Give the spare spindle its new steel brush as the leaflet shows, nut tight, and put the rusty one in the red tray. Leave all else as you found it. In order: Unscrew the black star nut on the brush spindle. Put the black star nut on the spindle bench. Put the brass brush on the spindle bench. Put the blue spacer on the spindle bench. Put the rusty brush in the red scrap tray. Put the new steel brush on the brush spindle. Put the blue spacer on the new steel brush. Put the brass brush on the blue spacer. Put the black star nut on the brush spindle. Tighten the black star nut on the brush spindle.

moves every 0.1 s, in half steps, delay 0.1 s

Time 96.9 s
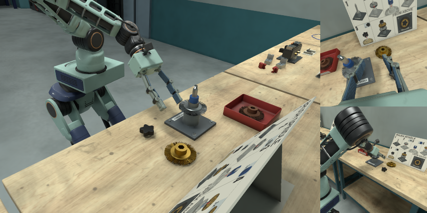C531 R511595414553560440425500434064e394513459

R519534415499518498500e544542451
R526532423500516500500e546540456
R526526434498512501500e544536462
R520516455497508499500
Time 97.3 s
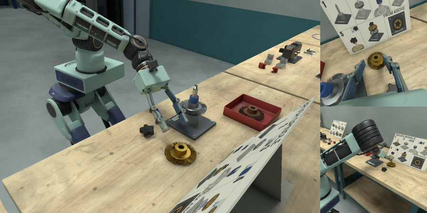C531 R514602398546560435418500442064e402522449

R514510474497506499500
R507504489
hold
hold
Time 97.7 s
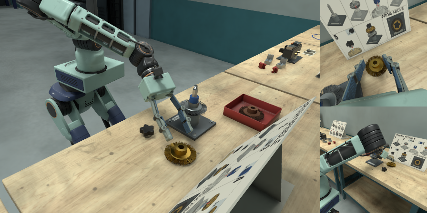C531 R517604391543559432416500446064e407526445

hold
hold
R502510495
R507522489
R510534486
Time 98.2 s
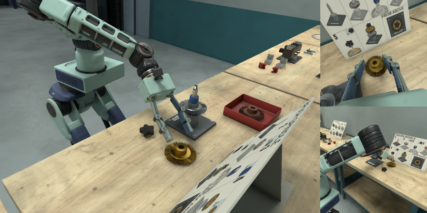C531 R517606390543559432416500446064e408526444

R509538484
R508532487
R506524492502500499460e506524487
R504512494500500500460e501516491
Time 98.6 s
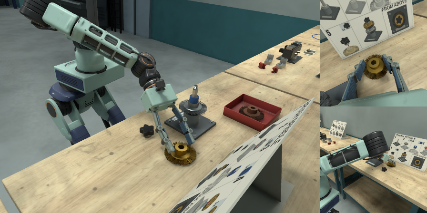C531 R519613387543559432416500446064e411532441

R501504497500500500460
R500502500500500500460
R498500501500500500460
R498500501500500500490
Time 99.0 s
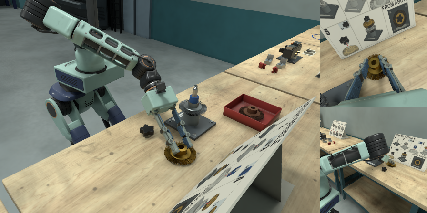C531 R519614387543559432416500446037e411534439

R500500500500500500490
R500500500500500500490
hold
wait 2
R500488500
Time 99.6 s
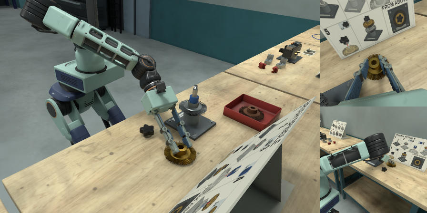C531 R519614387543559432416500446036e411534440

R500472500
R500442500e493462523
R501416504e490448533
R502402512500498500500e492436543
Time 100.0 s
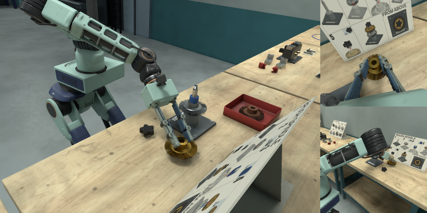C531 R519606387543559432416500446036e410529442

R507398521500496500500e490434550
R512400534498492501500e490440550
R515408550497490499500e488446551
R520422569499486498500e487454547
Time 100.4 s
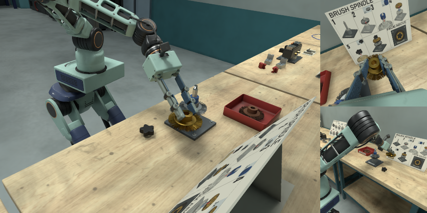C531 R521584393546559434418500442036e408515453

R526440582500482500500e488464540
R529458590498480501500e490472533
R530472598500478500500e491480524
R528482594500478500500e493486517
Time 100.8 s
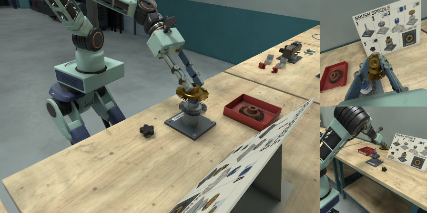C531 R527572411555559441427500432036e405507462

R524488581500482500500e498492511
R518498559500486500500e499498504
R509506533500492500500
R505506513
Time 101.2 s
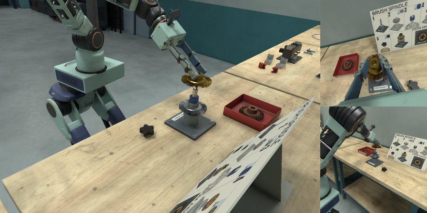C531 R532570427562559448436499423036e405504465

hold
hold
hold
R500506500
R501514502
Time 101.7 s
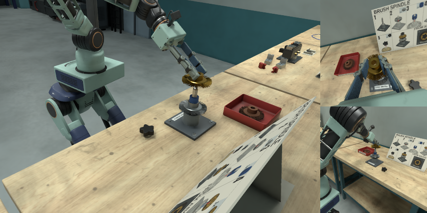C531 R532571428562559449436500423036e405504465

R501520502
R498524501
R498524501
R500524500
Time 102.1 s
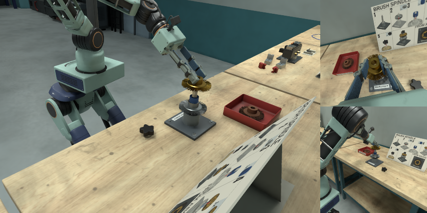C531 R533575428562559448436500423036e406505463

R500526500
R500528500
R500524500
R500518500
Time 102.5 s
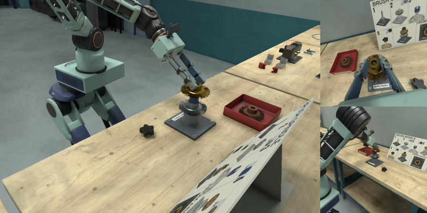C531 R533581428562559448436500423036e408507461

R500512500
R500508500
R500504500500498500500
hold
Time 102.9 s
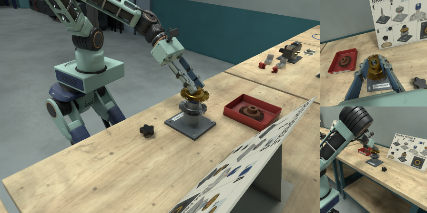C531 R532584428562559448436500423036e409509459

hold
R500506500503500501527
hold
R500502500500500500500
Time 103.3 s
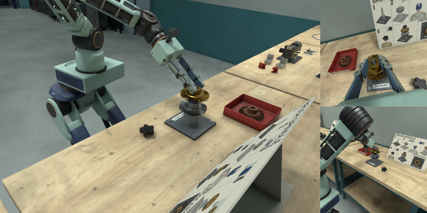C531 R532584428563559449437500422037e408509459

R500500500
hold
hold
R498498501
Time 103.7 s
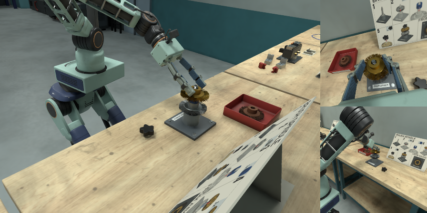C531 R533585428563559449437500422064e408509458

R491492505
R483484512e482490515
R467474522503502501500e468480530
R453470525506506504506e456474545
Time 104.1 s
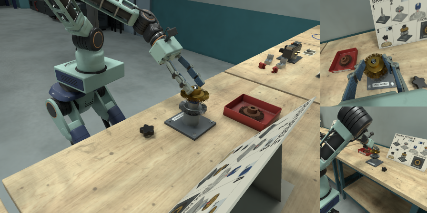C531 R531584429563559449437500423064e406508460

R451484511515512507500e465480540
R454502490523516511500
R463512479525518512500
R466514476528520514500
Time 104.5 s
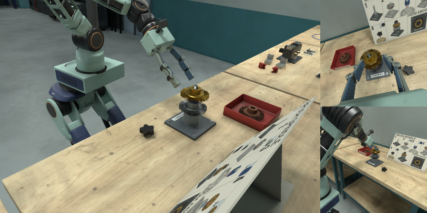C531 R520580431555567451431505428070e399504468

R468518475526522514500
R470520474526522514500
R470520474525522512500
R471520472525522512500
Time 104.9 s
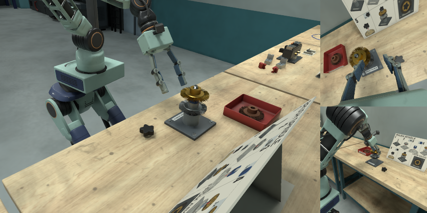C531 R514583427543580457421510440070e400506465

R471520472524522513500
R471522472524522513500
R472522474524524513500
R472524474522524516500
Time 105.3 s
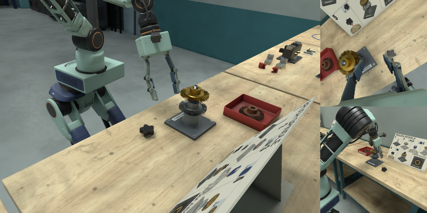C531 R507587421529590468411513456070e403510459

R474524473522524516500
R473528471522524514500
R471532472522524514500
R472536474522524514500
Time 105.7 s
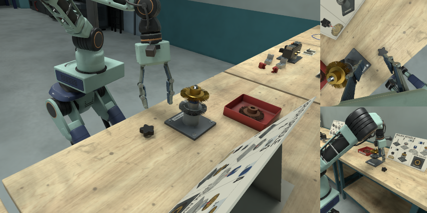C531 R500594415513598484403509478070e409514454

R475542477519520512500e522536467
R478548480517518511500e521538468
R487542487509512507500e514528478
R496528495503506503500e507514489
